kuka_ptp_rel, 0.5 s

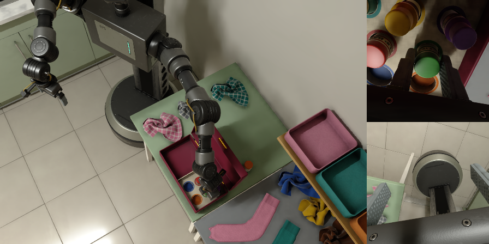R joints 149 -12 -146 74 -27 72 -171, 540 -17 405, 0 0 -100, 0 -100 0, 110. L joints -65 126 6 59 -36 41 -103, 467 720 48, 0 0 -100, 48 88 0, 33. Torso joints 666. Base. Camera 889 772 1753, -36 -18 -91, -51 86 3

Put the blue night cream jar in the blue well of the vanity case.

R: PTP_REL {A1 0.02, A2 0.04, A3 0.01, A4 0.06, A5 0.00, A6 -0.04, A7 0.00}
L: PTP_REL {A1 1.54, A2 0.18, A3 -0.84, A4 0.40, A5 -0.70, A6 0.39, A7 -0.33}
L: GRIP(44.8)
